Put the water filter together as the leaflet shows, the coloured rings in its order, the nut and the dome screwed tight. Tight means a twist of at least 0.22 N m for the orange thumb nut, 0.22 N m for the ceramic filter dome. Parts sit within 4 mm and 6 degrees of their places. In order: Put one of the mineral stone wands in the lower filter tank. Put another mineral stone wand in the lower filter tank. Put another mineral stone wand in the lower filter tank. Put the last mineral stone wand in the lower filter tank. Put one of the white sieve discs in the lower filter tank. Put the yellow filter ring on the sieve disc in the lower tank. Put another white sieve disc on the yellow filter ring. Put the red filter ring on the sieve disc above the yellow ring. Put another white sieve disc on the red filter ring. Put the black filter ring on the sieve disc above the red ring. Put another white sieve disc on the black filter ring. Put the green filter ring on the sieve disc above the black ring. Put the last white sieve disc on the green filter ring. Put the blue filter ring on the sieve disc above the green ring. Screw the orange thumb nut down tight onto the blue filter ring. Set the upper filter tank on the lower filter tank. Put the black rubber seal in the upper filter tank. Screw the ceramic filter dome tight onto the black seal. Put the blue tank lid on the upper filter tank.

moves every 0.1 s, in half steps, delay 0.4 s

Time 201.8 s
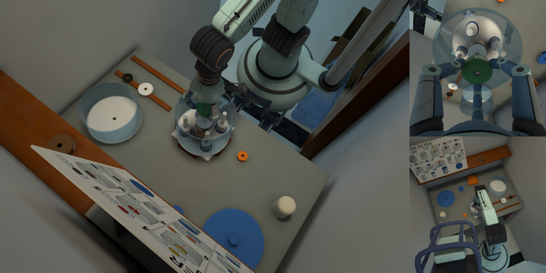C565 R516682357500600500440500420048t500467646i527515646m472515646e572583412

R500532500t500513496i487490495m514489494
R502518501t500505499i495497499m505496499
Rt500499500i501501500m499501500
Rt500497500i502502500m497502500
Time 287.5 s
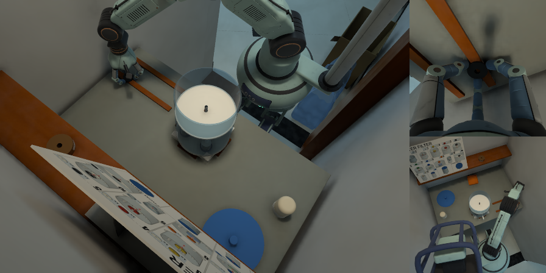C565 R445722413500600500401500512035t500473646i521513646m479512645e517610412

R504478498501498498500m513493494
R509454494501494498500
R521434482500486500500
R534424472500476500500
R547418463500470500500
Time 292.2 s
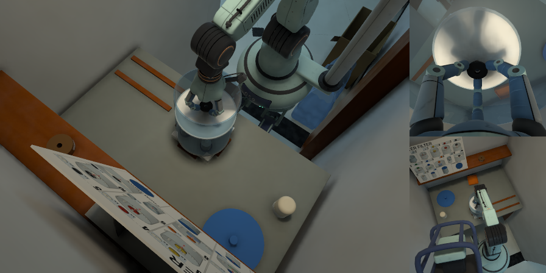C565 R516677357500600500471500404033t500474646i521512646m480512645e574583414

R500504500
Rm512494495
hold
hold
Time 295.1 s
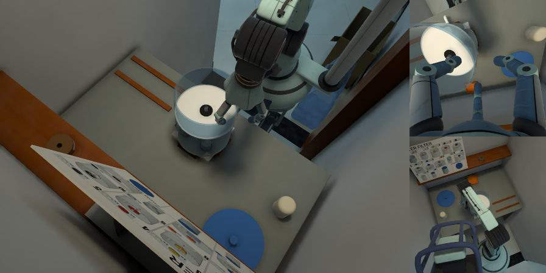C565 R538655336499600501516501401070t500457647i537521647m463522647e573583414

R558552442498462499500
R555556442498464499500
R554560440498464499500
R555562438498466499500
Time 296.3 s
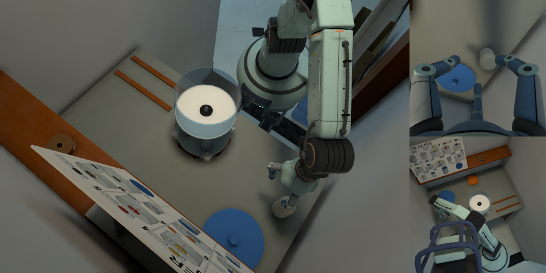C565 R575690298499600501579501439073t500455647i538522646m461522646e573597377

hold
hold
hold
hold
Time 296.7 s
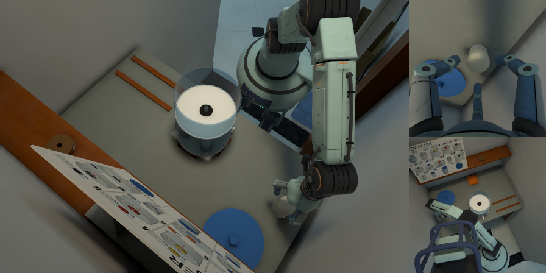C565 R580700293499600501580501440073t500455647i538522646m461522646e575601371

R498520499
R499540497t500501500i499499500m501499500
R499554497i499500500
R498560499
R499552502t500505499i494497499m506497499
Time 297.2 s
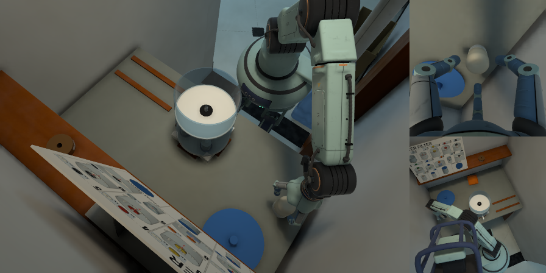C565 R580701293500600500580500440073t500455647i538522646m461522646e575601370

R500536500t500501500i499500500m501500500
R500518500
R500506500i502501501
hold
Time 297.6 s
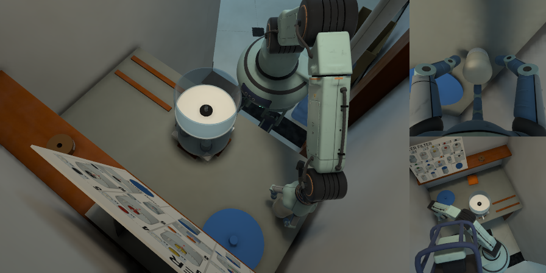C565 R580713292500600501580501440071t500456647i538522646m462522646e575605365

Rt500506500i495497500m505497500
Rt500512500i490494500m510494500
Rt500512500i489494500m510494500
Rt500503499i496498499m503498499
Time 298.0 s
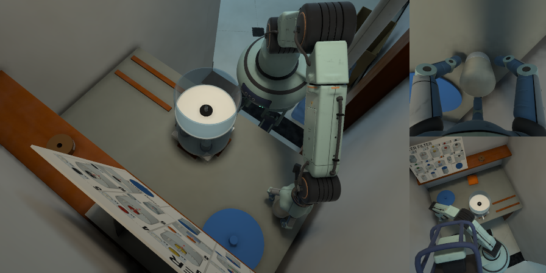C565 R580716292500600500580500440069t500457647i537522647m463521646e575606364

Rt500508497i490494496m510494496
Rt500515494i481489492m519489492
Rt500520493i477486489m524486489
Rt500519493m523487490
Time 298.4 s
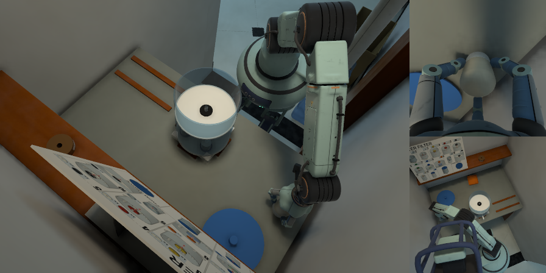C565 R580716292500600500580500440051t500467646i529517646m471517646e575606365

hold
Ri478487490
hold
R500496500
R498478503500496500500
R493454507500494500500
R480432521500488500500
R467420534500480500500
R457418542500476500500
R452416546500472500500
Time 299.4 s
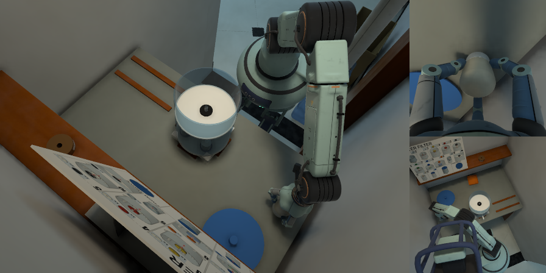C565 R579713293500600500581500441049t500468646i528516646m472517646e574604367

R450420549503468499500
R449420551503466499500
R450422554502464501500
R449422555500464500500
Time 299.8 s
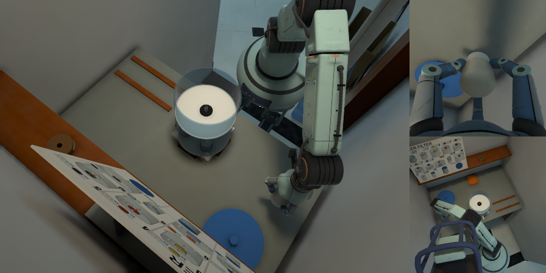C565 R572697300500600499589500454049t500468646i528516646m472517646e571595380

R449422555500464500500m522486490
R448422553502462501500
R448426553502462501500
R447426554502464501500
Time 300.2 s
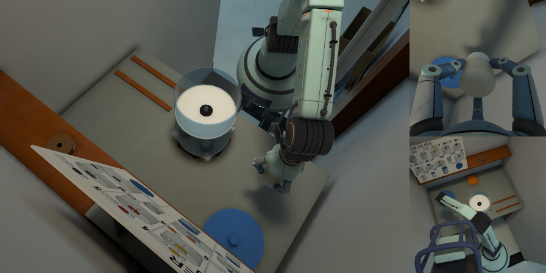C565 R561679311500600500598500478049t500468646i528516646m472517646e570588395

R446428556502464501500
R441434560502464501500
R435452566502466501500
R429468571502468501500
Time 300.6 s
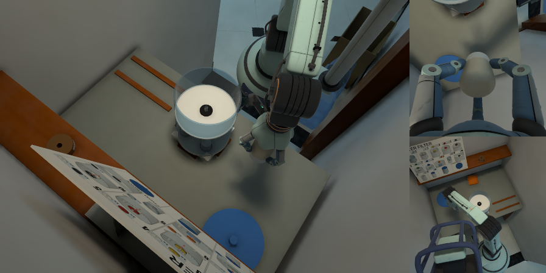C565 R550663323501600499600499506049t500468646i528516646m472517646e571584408

R427490575502472501500
R427508575502476501500
R430528570501482503500
R437542562501488503500
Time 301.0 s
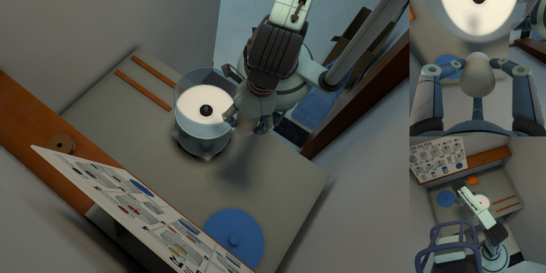C565 R537651337501600500595500531049t500468646i528516646m472517646e574582416

R455554545
R473558528
R487552513
R495538504
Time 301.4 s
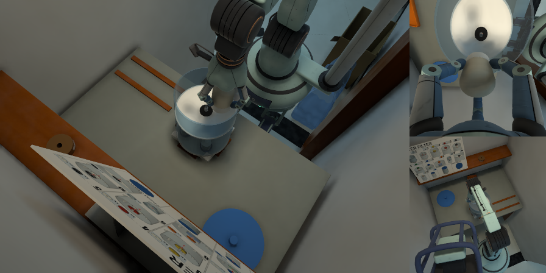C565 R522654352500600499589500546049t500468646i528517646m472517646e578582419

R498522499
R500508500i479486490m522485490
R500502500
hold
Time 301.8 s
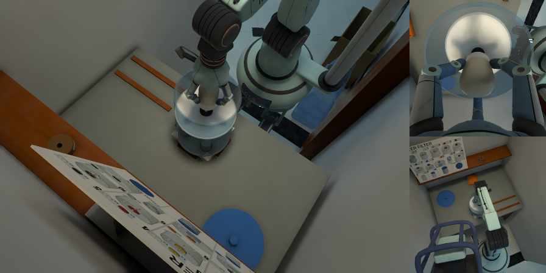C565 R517665358500600500588500547049t500468646i528517646m472517646e577582417

hold
R500502500
R501506503
R501508503
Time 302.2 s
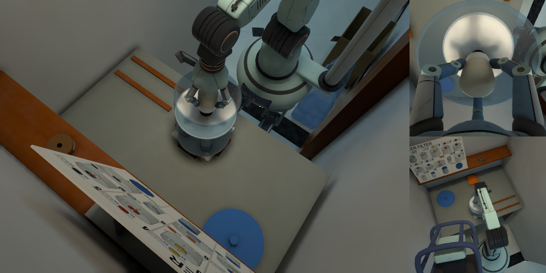C565 R517667358500600500588500547049t500468646i528516646m472516646e576582417

R500508500
R500510500
R500510500
R500510500
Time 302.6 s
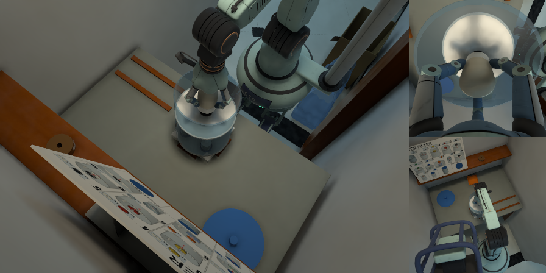C565 R517668358500600500588500547049t500468646i528516646m472516646e576582417

R500510500
R500510500
R500510500
R500510500
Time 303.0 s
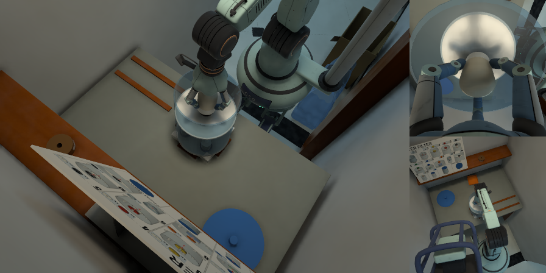C565 R517671358500600500588500547049t500468646i528516646m472516646e576582417

R500508500m521484490
R500506500
R500506500
R500498500
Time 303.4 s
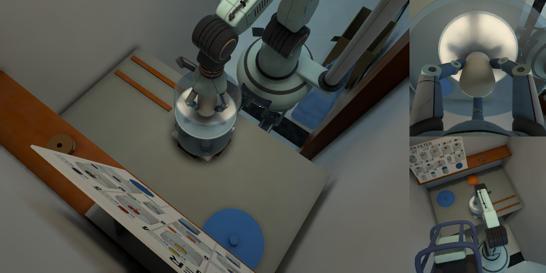C565 R517673358500600500588500547049t500468646i528516646m472516646e575582416

hold
R500500500
hold
hold
hold
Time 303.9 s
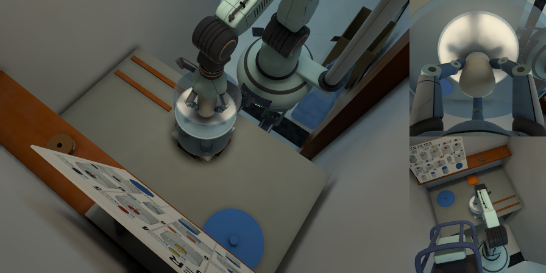C565 R517673358500600500588500547049t500467646i528516646m472516646e575582416

R500500500500546500500t500522491i475484487m525482487
R500500500500592500500t500527489i469481483m530479483
R500500500501610498500t500527488i469480482m531479482
R500500500501612498500i469480482m531479481
R500500500500612500500t500528488
R500500500500610500500
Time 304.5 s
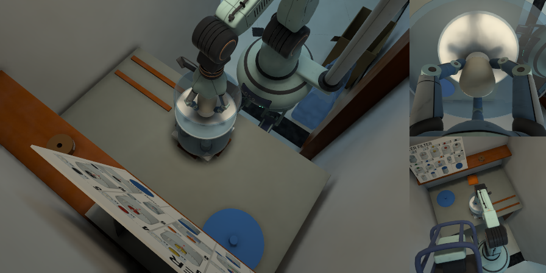C565 R517674358499600500597501526049t500468646i528516646m472516646e575582416

R500500500500612500500
R500500500500610500500
R500500500498610499500
R498500499498610499500
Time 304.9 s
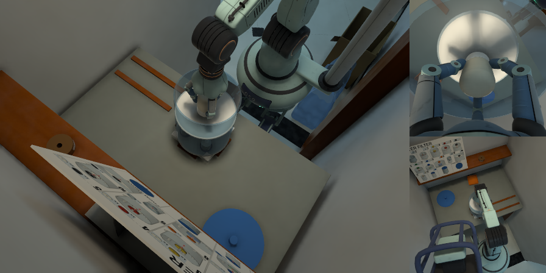C565 R517674358500600500584500446048t500468646i527516645m472516645e575582416

R500500500500610500500
R500500500500610500500
R500500500498612499500
R500500500498610499500
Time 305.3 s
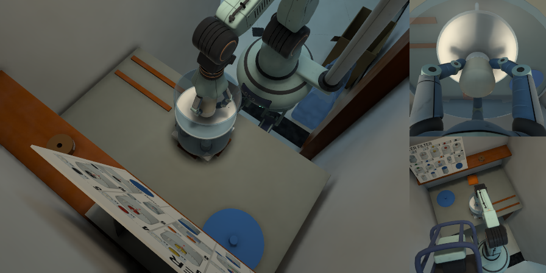C565 R517674358500600500517500402048t500468646i528516646m472516645e575582416

R500500500500610500500
R500500500500612500500
R500500500499610502500
R499500502499610502500
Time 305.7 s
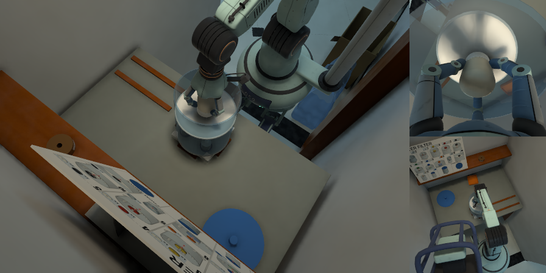C565 R517674358500600500440500420048t500468646i528516646m472516645e575582416

R501500503499612502500
R502500501500612500500
R500500500500610500500
R500500500499612502500
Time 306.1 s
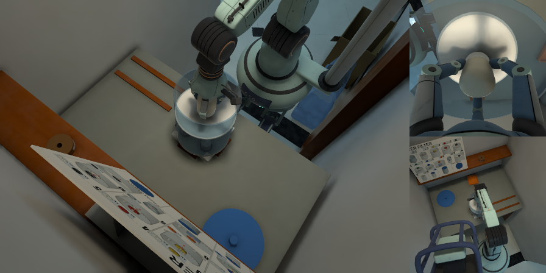C565 R517674358500600500400500490048t500468646i528516646m472516645e575582416

R502500501499610502500
R502500501500610500500
R500500500500612500500m530478482
R500500500500612500500
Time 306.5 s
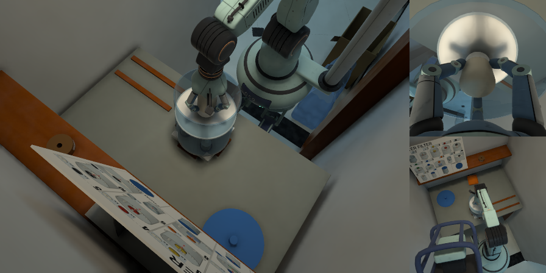C565 R517674358500600500426500568048t500468646i528516646m472516645e575582416

R502500501500612500500
R500500500500602500500
R500500500502566501500
hold
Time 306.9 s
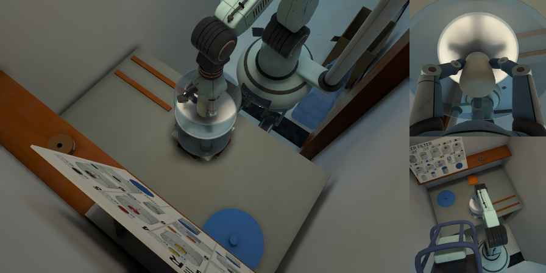C565 R517674358500600500500500600048t500468646i528516646m472516645e575582416

hold
hold
R500500500500496500500t500515495i483489493m517488493
R500500500500492500500t500501500i499500500m501500500
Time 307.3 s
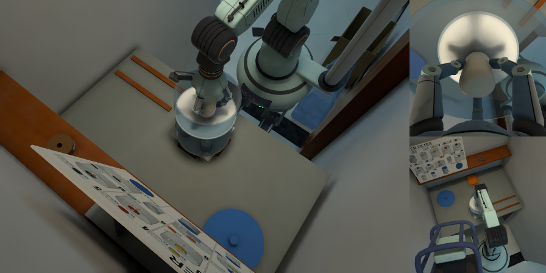C565 R517674358500600500556500583048t500468646i528516646m472516645e575582416

R500500500500482500500t500498500i502501500m498501500
R500500500500470500500t500496500i504502500m497502500
R500502500500438500500t500493500i506503500m495503500
R500500500500408500500t500493500i507503500m494504500
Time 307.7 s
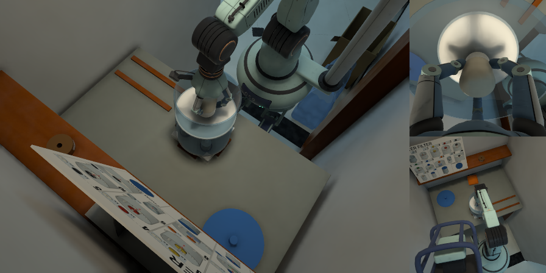C565 R517674358500600500555500584049t500467646i528516646m471516646e575582416

R501500498502394501500i505502501m496503501
R501500498502390501500t500498501
R500500500500388500500
R499500502501392498500
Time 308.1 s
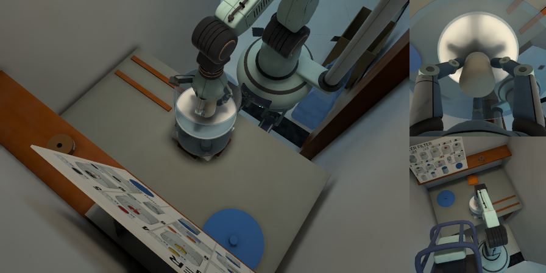C565 R517674358500600500522500598060t500461646i532519646m467518646e575582416

R500500500500392500500
R500500500500390500500
R500500500500390500500
R500500500500390500500
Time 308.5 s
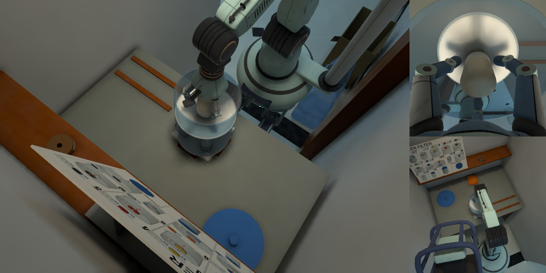C565 R517674358499600500444500583068t500458647i536520647m464521647e575582416

R500500500500392500500
R500500500500390500500
R500500500502390501500
R500500500502390501500
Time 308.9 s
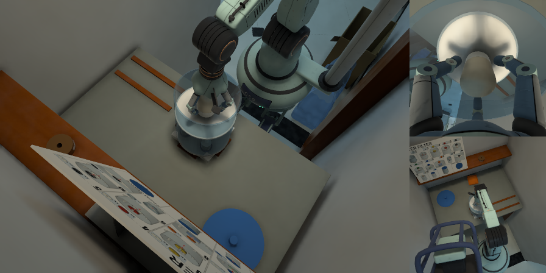C565 R517674358499600500401499515067t500458647i536520647m464521647e575582416

R500500500500392500500
R500500500501390498500
R500500500500390500500
R498500499500390500500
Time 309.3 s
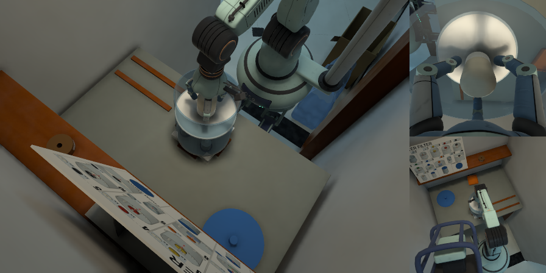C565 R517674358499600500422499437067t500458647i536520647m464521647e575582416

R500500500502390501500
R500500500502390501500
R500500500500388500500
R500500500500390500500
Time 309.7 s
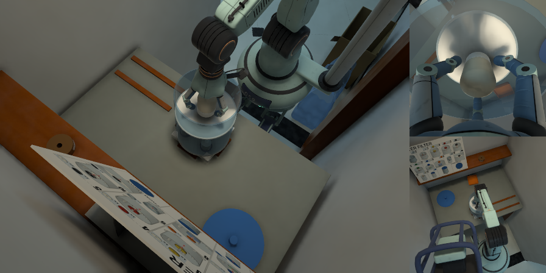C565 R517674358500600499492499400067t500458647i536520647m464521647e575582416

R500502500500390500500
R501502498500388500500
R500500500500390500500
R500500500502390501500t500507500i494497500m505497500
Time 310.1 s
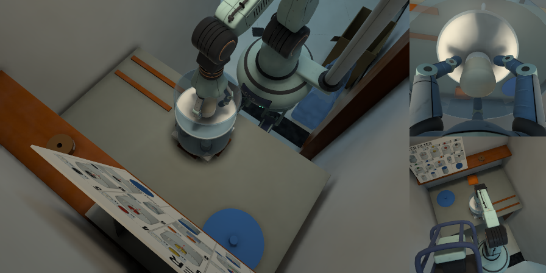C565 R517674358500600500568500426067t500458647i536520647m464521647e575582416

R500500500502390501500t500513500i489494500m510494500
R500500500500398500500i489494500m511494500
R499500502500436500500t500508497i490495497m510494497
R502500501500478500500t500517493i479487490m521488491
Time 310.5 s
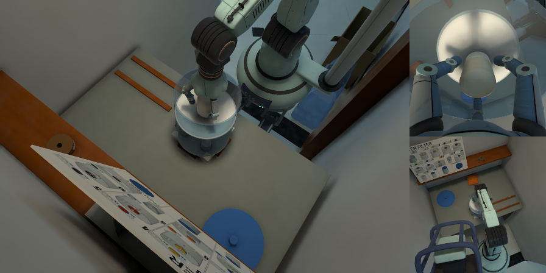C565 R517674358500600500600500500067t500458647i536520647m464521647e575582416

Rt500527487i468480481m532482481
Rt500528487i468480481m533482481
R500498500500508500500t500529487i467480480m534481481
R500498500500544500500
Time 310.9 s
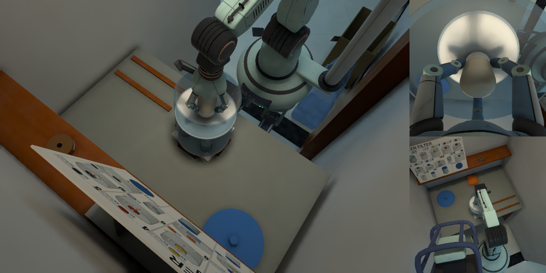C565 R517674358500600500583500556051t500467647i528517647m470516647e575582416

R500498500500582500500
R500498500499602502500i467479480
R500498500499604502500
R500498500500604500500
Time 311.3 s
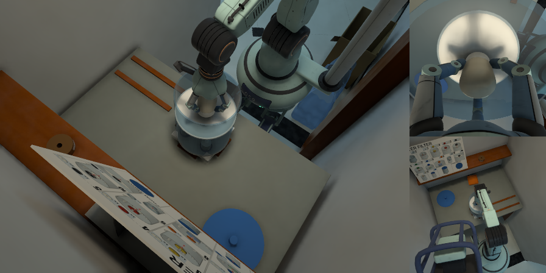C565 R517674358500600500586500551048t500468646i528516646m472516646e575582415

R500498500500606500500
R500498500500606500500
R502498501499606502500
R500498500499604502500
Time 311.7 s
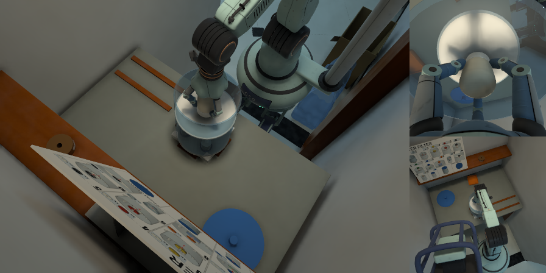C565 R517674358500600500598500479048t500468646i528516646m472516646e575582416

R500498500500606500500
R500498500498604499500
R500498500500606500500m532480481
R502498501500604500500
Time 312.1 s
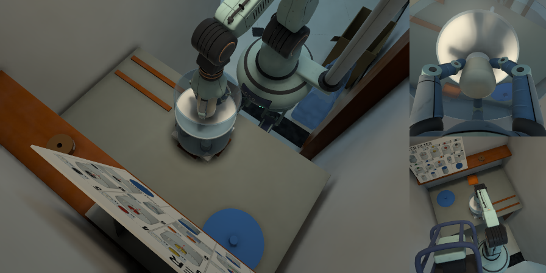C565 R517674358499600500554501416048t500468646i528516646m472516646e575582416

R500498500499606502500
R500498500499606502500
R500498500500604500500
R500498500500606500500
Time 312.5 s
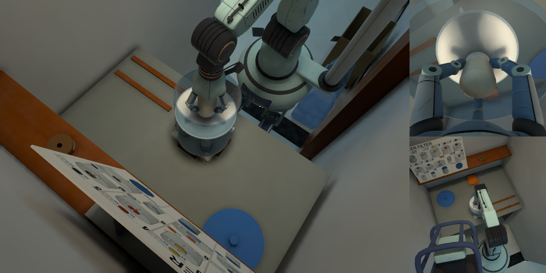C565 R517674358500600500479500402048t500468646i528516646m472516646e575582415

R500498500500606500500
R500498500500604500500
R500498500500604500500
R500498500500606500500
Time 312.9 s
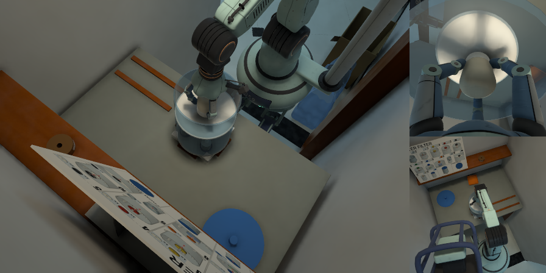C565 R517674358500600500416500446048t500468646i528516646m472516646e575582415

R500498500500606500500
R500498500500604500500
R500498500500604500500i467479480m532479481
R500498500500604500500
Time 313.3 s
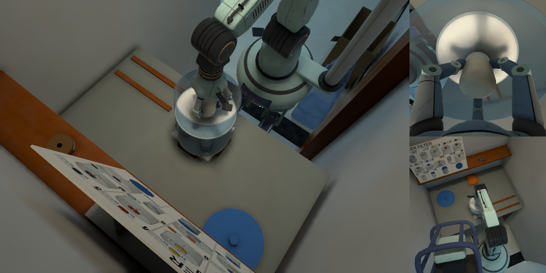C565 R517675358500600500402500522048t500468646i528516646m472516646e575582415

R500498500500606500500
R500498500500606500500
R500498500500606500500
R500498500500604500500
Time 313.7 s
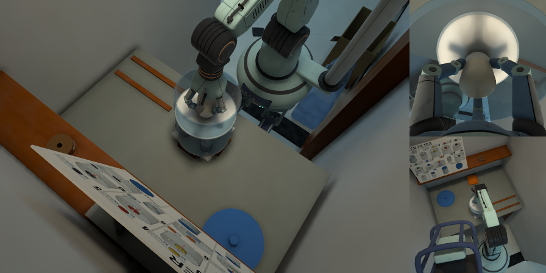C565 R517675358500600500446500584048t500468646i528516646m472516646e575582416

R500498500500598500500
R500498500500562500500
R500498500500522500500
hold
